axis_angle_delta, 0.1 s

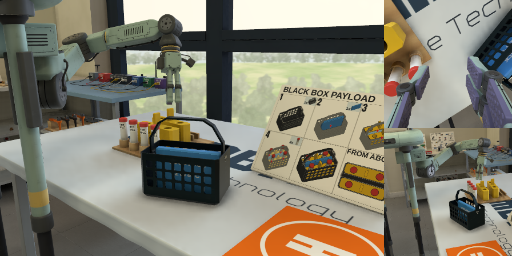R 591 -161 223, -22 -18 -96, -53 -80 27, 51. Base. Camera -305 -938 414, 77 59 -24, 61 -79 -1

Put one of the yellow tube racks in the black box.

position: 2.6 5.1 -0.2; rotation: 0.43 -0.29 0.85 13.5; gripper: 5.9
base: 0.0 0.0 0.0
